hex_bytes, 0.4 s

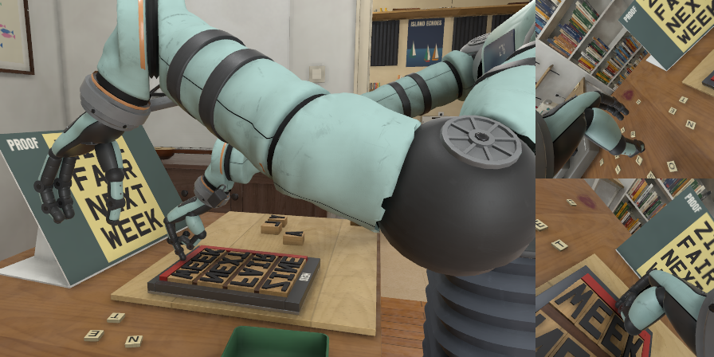R -152 262 703, 0 100 0, -96 0 28, 0, tips 18 37 68, 15 39 104, 5 37 63. L -194 112 430, 0 100 0, 96 0 -29, 48, tips 13 -9 105, 18 -70 105, 4 -70 105. Base. Camera 313, 0 17 99, 100 0 0

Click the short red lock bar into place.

8047FD83A800800800FFF8008008007F58128078008008008048067FB800800800644800800800800800800800800800800800800
